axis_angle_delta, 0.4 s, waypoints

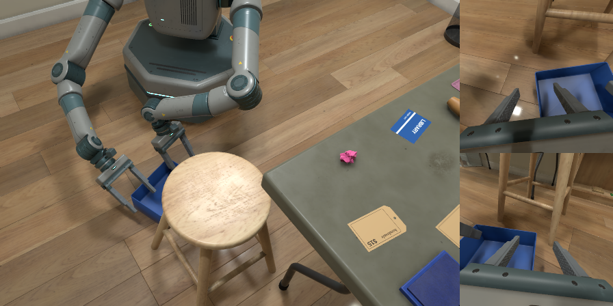R 759 23 130, 33 78 -53, 92 -39 0, 90. L 565 125 113, 19 46 -87, 92 -39 0, 91. Camera 1371 378 1295, -61 -6 -79, -18 98 6

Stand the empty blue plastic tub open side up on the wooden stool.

right position: 0.0 -0.1 -5.7; rotation: 0.58 -0.14 -0.80 0.1
left position: 0.0 -0.1 -5.7; rotation: -0.08 -0.79 -0.61 0.1
